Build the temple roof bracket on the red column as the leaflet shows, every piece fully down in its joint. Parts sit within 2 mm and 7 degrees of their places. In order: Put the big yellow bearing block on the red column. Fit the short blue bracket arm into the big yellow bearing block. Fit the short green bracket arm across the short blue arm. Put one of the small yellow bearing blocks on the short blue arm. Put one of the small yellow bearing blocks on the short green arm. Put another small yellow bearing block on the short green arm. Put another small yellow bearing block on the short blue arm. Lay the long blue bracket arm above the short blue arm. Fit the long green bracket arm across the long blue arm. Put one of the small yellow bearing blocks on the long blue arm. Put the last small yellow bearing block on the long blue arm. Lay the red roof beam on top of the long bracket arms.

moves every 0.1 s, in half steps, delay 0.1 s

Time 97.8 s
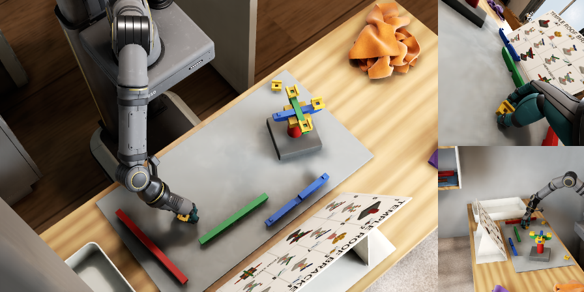C563 R468852381500600500593500464022t514522606i519557607m504557607e446758450

R504476501500502500500
R518456514500506500500
R536442532500514500500
R563432557500524500500
R584430574500534500500
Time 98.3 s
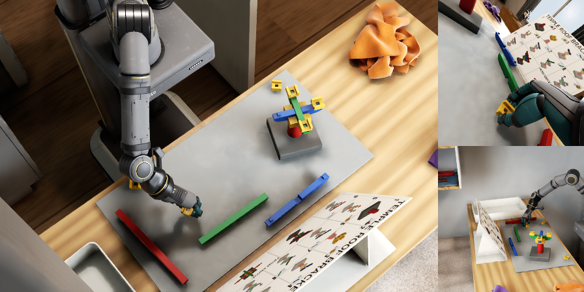C563 R474843385500600500590500457022t513522606i519557607m504557608e447750458

R596430589500540500500
R600432594500542500500
R600434594502544500500
R598436589502544500500
R591438582500544500500
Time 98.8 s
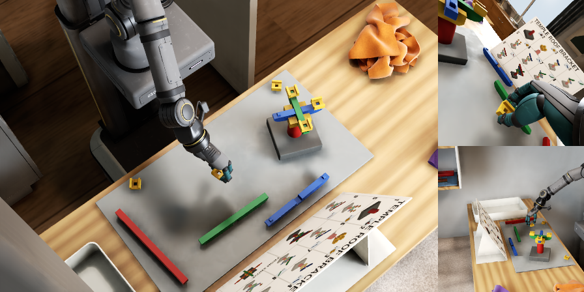C563 R495828405499600500572501431022t513523606i519557607m504558608e448738481

R584440574500540498500
R583442572500538498500
R592444577502538500500e517496554
R599448581500538500500
R596458579500534500500
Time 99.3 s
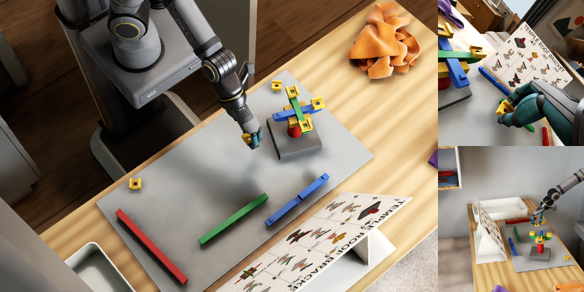C563 R515815422500600501549501413022t513523606i519557607m504558608e450736495

R585470568498528500500
R567484554500522500500
R549494538500518500500
R529502523500512500500
R515506510500508500500
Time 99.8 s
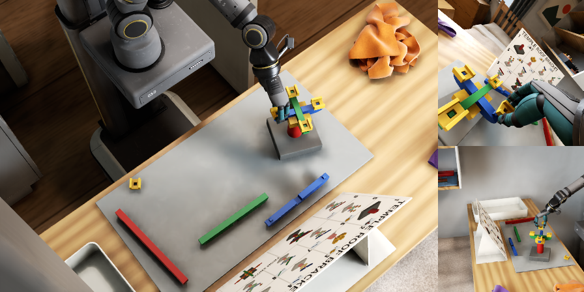C563 R529812434500600500533500406022t513523606i519557607m504558608e458739502

R504506503
hold
hold
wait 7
R498500496
hold
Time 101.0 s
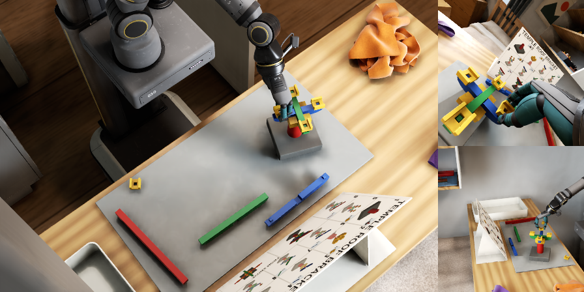C563 R529812434500600500532500405022t513523606i519557607m504558608e459739502

hold
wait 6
R498498500500502500500
R498500500498506502500
R498500502497508504500
R498502502495510507500
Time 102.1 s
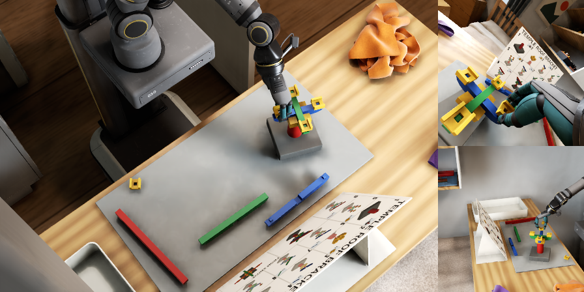C563 R529812434499600499530500405022t513523606i519557607m504558608e460739503

R498502502495508505500
R498504500
R498506498
R498510498
R498512498
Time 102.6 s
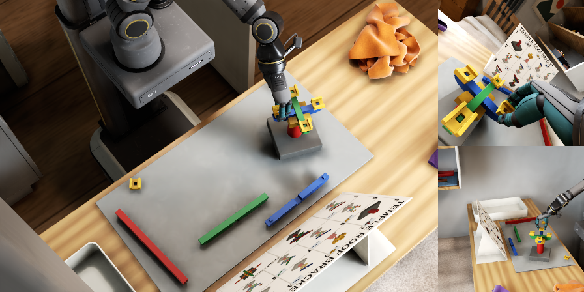C563 R529813435497600497526498403022t513523606i519557607m504558608e462740505

R500512498
R500508498
hold
hold
hold
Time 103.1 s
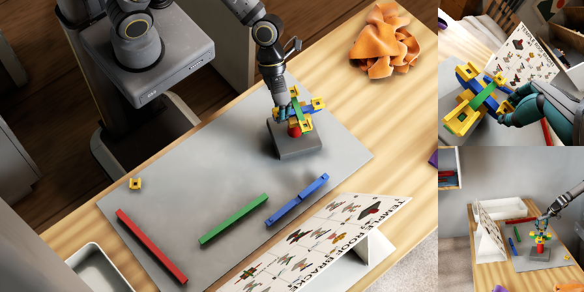C563 R529815435497600497526498403022t513523606i519557607m504558608e462741505

Rt498504498i499491498m500492497
Rt499501499i500497499m500497499
Rt501500500i500501500m500501500
Rt501502500i500503500m500503500
Rt501501500i500504500m500503500
R500494498t500499500i500503500m500503500
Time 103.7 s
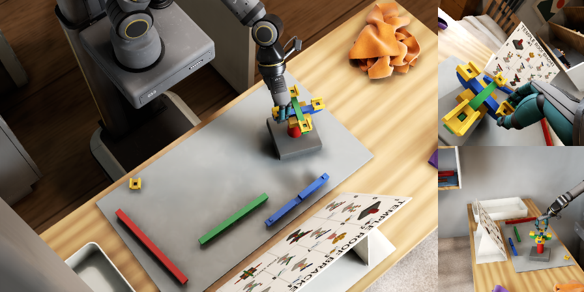C563 R529815435497600497526498403026t513520606i519559607m504559607e462741505

R500484498t500495499i500505499m500505499
R499474494t500493499i499506499m500507499
R501468478500496500500t500493499i499506499m500507499
R505470455502490500500t500496499m500503499
R510488420502482500500i500501499m500500499
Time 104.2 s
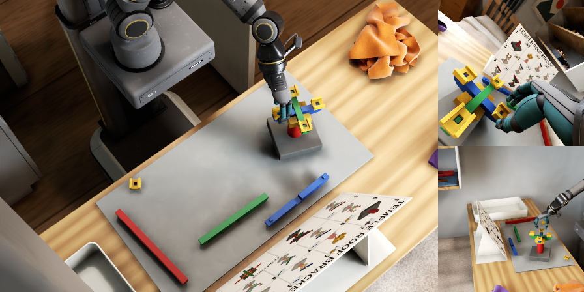C563 R529811433497600497527498404041t513513605i518566606m504567606e461740503

R515512391502472498500
R519546375504464498500i500499500
R520574369503460496500t500501500
R518590371503462496500
R517596373503466496500
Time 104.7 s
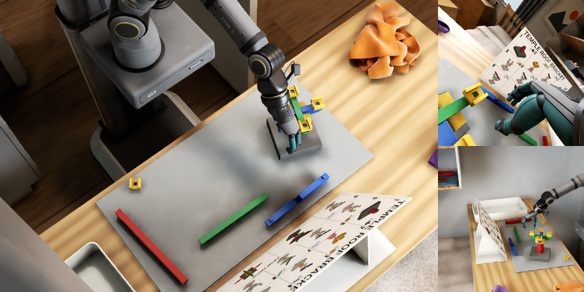C563 R533818410497600499549500413041t513513605i518566606m504566605e470747484

R514594385501474496500
R512590402501480496500
R510580430501488496500
R505570457500492496500
R502552480
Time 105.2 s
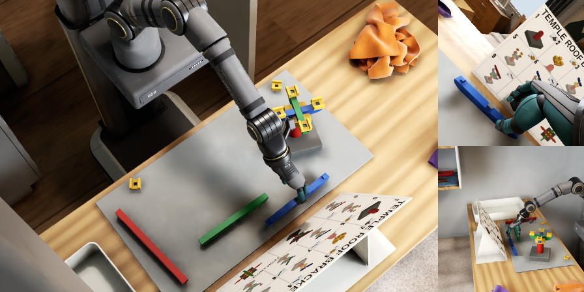C563 R536838388499600501562501422040t513513605i518566606m504566605e474762463

R501534494500496498500
R500516498
R500506500
hold
hold
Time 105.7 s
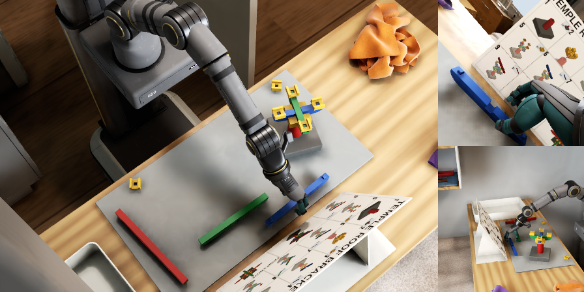C563 R536844387500600500564500423040t513513605i518566606m504566605e474764461

R500508500t500503500i500496500m500497500
R500518500t500504499i500497499m500498499
R500528500t501515497i499490498m500495499
R498530498t500502500i500498500m500499500
R498528498t501510498i500493499m500496499
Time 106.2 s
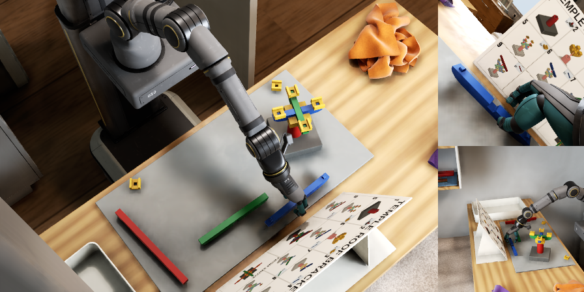C563 R536848387500600500564500423025t513522603i517559604m504562605e474766460

R498522498t499495502i500503501m500499501
Rt500495501
hold
Rt500497500
hold
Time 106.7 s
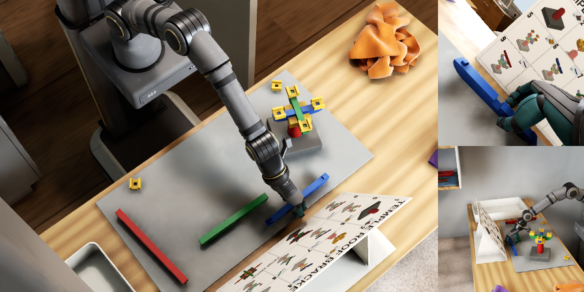C563 R536851386500600500564500423031t513517605i517561605m504561606e475767460

hold
Rt501513500i501492501m499490500
Rt501516500m499491501
Rt502517499i501490499m500490500
Rt501513498i499487497m500492499
Rt502517495i499487496m501488497
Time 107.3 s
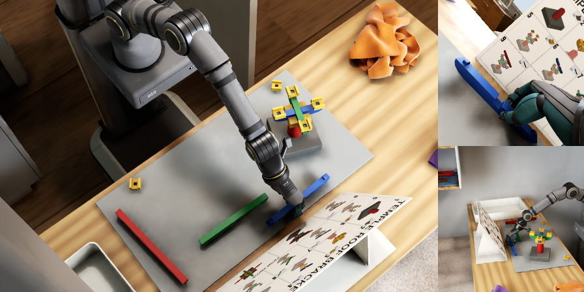C563 R536851387500600500564500423012t514529605i519553606m503553607e475767460

Rt502523492i499487497m501488497
Rt502526491i499486496m501487496
Rt501526490i499485494
Rt500527490i498484494
Rt499527489
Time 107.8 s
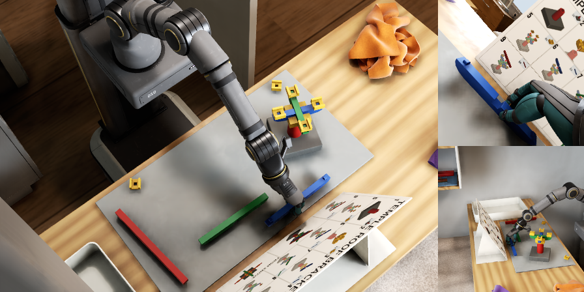C563 R536850386500600500564500423010t514528606i519551606m504551608e475767460

hold
hold
R498484500
R500464500500502500500
R503424506500504500500
R504392516500510500500
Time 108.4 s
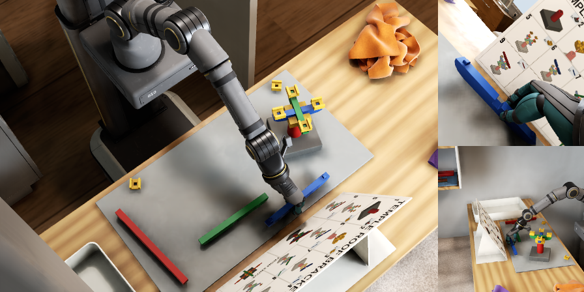C563 R536847387500600500564500423010t513529606i518551606m504551608e474765461

R507368539500520500500
R510362561500530500500
R511364585500536498500
R508372602502540498500
R501390619502538498500
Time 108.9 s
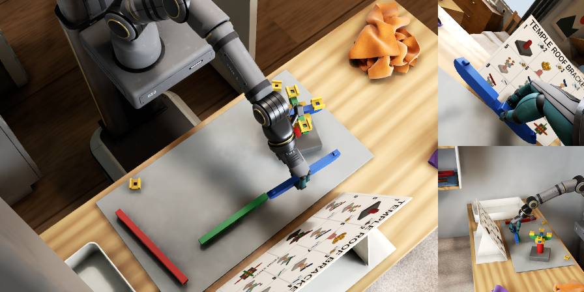C563 R538819398501600500549500413010t512529606i518551606m504551608e474751480

R496412627502536500500
R490446632500528502500e466462597
R487476626500520502500e462468583
R485502611500512502500e461476563
R487514588e467482542
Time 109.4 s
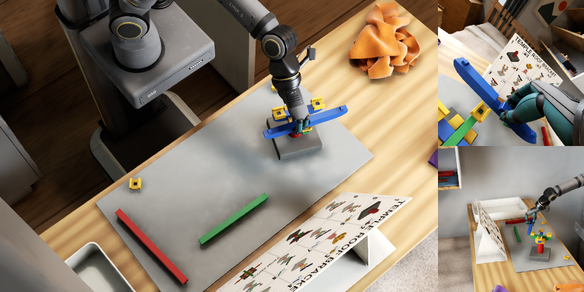C563 R537805426502600500528499404010t512529606i518551606m504551608e466742500

R491516560
R494512535
R496506515
hold
R500500500
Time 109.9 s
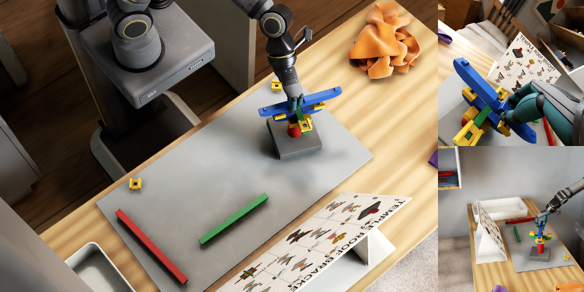C563 R536808436501600500527500404010t512529606i518551606m504551608e463741504

hold
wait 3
R498500498498502500500
R498500500496502502500
R500502500495504505500
R500506498
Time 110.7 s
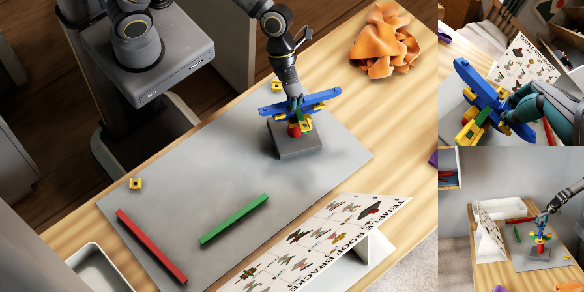C563 R536808437500600499526499403010t512529606i518551606m504551608e463741504

R500512496
R498514498
R498514498
R498512498
R500510498
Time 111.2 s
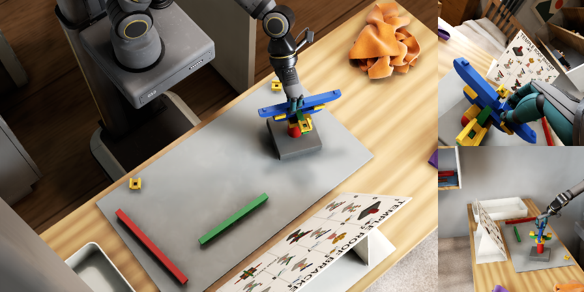C563 R536811437499600498525498403010t512529606i518551606m504551608e465742505

R500508498
hold
hold
Rt498507498i499488496m500490496
R498500498500500498500t499503499i500495499m500496499
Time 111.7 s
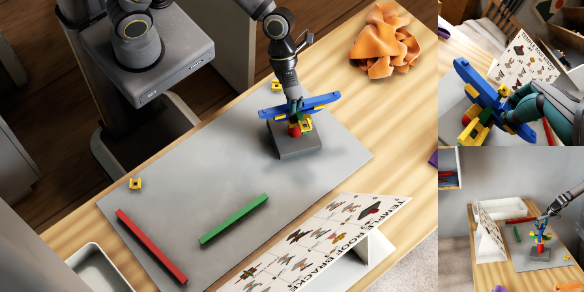C563 R536812437499600498525498403010t512529606i518551606m504551608e465742505

Rt500501500i500501500m500501500
Rt500501499i500503500m500503500
Ri500503500m500503500
R500494498t500499500i500503500m500503500
R500484498t500495500i500505500m501505500
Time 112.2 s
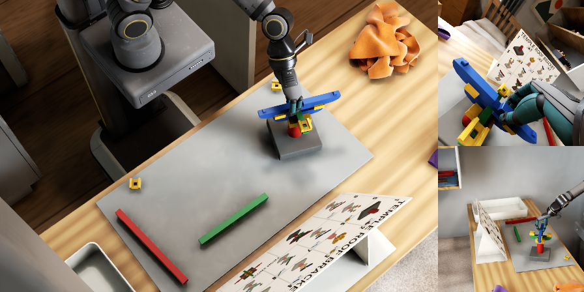C563 R536812437500600497525497403015t512526606i517553606m503554608e465742505

R500470496t501492499i500508499m500507498
R495466491500498502500t501491498i500510499m500508497
R490468481500496502500t501494499i500506500m500505498
R474480455502492500500i500501500
R459496426502486500500t500499500
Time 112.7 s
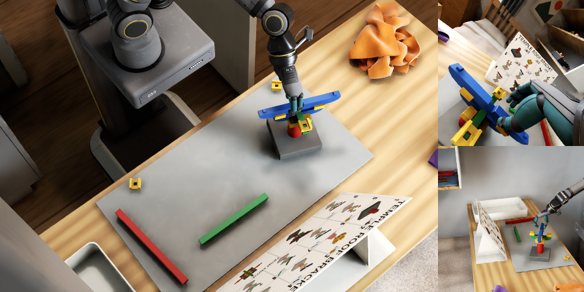C563 R535806435499600497526498404033t513517605i518563606m504562606e462741503

R441518398502480500500
R431536384502476500500m500499500
R425556380502474500500
R423572383502474498500
R424586388500476498500
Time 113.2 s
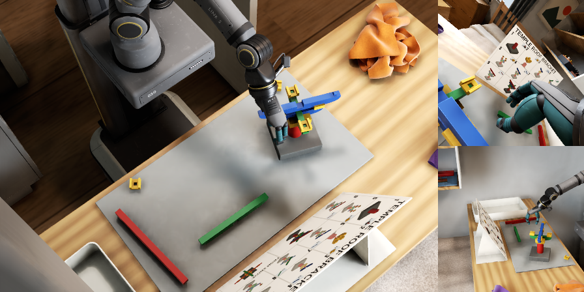C563 R522813413499600499542500409032t513517605i517562606m504562606e460740490

R424592392500478498500
R425592394500482500500
R425588394500486500500
R429580400502488498500
R436572409502490498500
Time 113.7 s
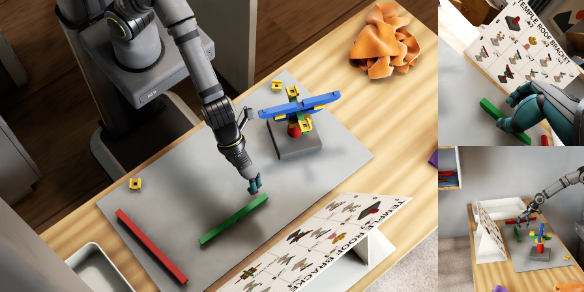C563 R505832390499600500554500416032t513517605i517562606m504561606e457747468

R448558424500492498500
R460544440500494498500
R475528461500494498500
R485516476
R493508489
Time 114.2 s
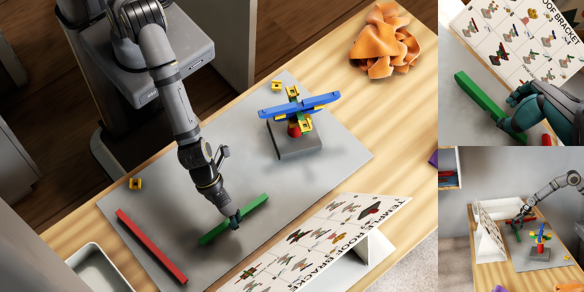C563 R496843375500600500559500419032t513517605i517562606m504561606e451754455

R498504496
hold
hold
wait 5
R500508500
R500518500
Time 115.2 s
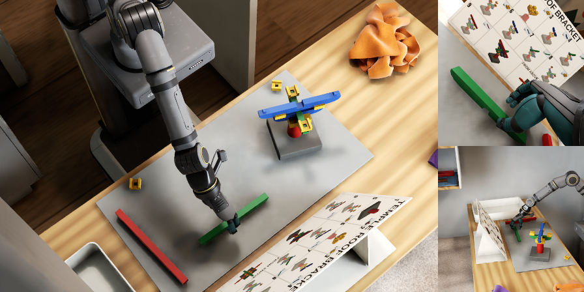C563 R495844375500600500559500420032t513517605i517562606m504561606e451755454

R500528500
R500532500
R502528500
R500522500
R500512500
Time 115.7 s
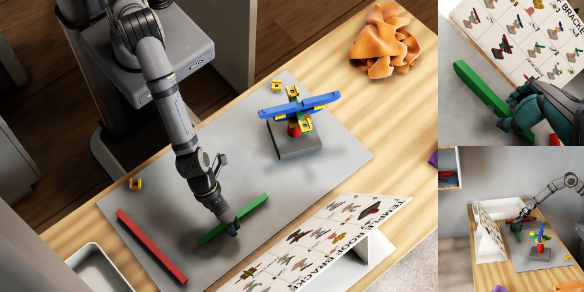C563 R495850375500600500559500420032t513517605i517562606m504561606e451757452

hold
hold
hold
Rt501514500i501492501m499490500
Rt502517499i501491500m499491501
Rt502517499i501490500m500491501
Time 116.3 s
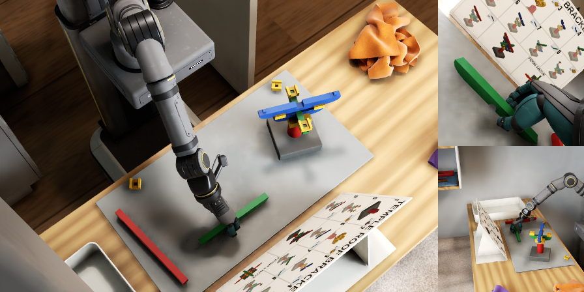C563 R495851375500600500559500420017t513526605i518556606m503555606e451758451

Ri499488498m500492499
Rt501515497i499488497m501488497
Rt502522493i499487496m501487496
Rt502526491
Rt501526490m500490496
Rt500527490
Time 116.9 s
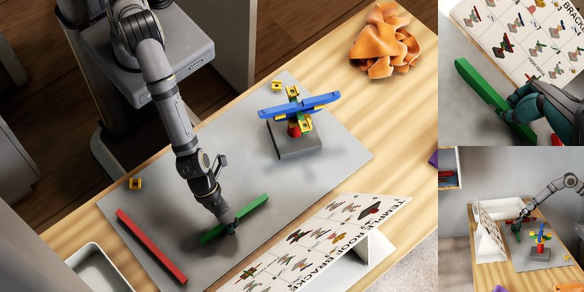C563 R495850375500600500559500420010t514529606i519552606m503552608e451758452

Rt500528489
hold
hold
R500488500
R502470502500498500500
R513440506500490500500
